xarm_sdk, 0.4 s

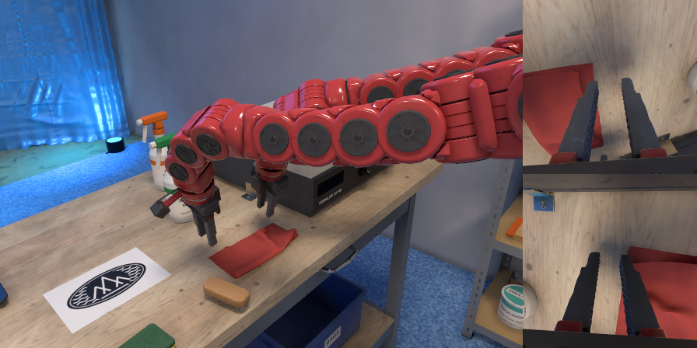R 726 40 51, 36 -20 -91, -93 2 -38, 22. L 739 209 52, 24 -23 -94, 97 -2 25, 26. Camera 121 629 553, 65 -62 -44, -71 -70 -5
right.set_servo_cartesian([725.7, 39.7, 50.9, -157.6, -10.3, -95.8])
right.set_gripper_position(237)
left.set_servo_cartesian([738.9, 208.7, 52.1, 164.9, 12.4, 85.5])
left.set_gripper_position(271)

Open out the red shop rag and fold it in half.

right.set_servo_cartesian([696.3, 38.2, 85.6, -160.1, -8.8, -96.5])
right.set_gripper_position(268)
left.set_servo_cartesian([732.8, 201.1, 72.6, 165.7, 14.2, 96.3])
left.set_gripper_position(275)
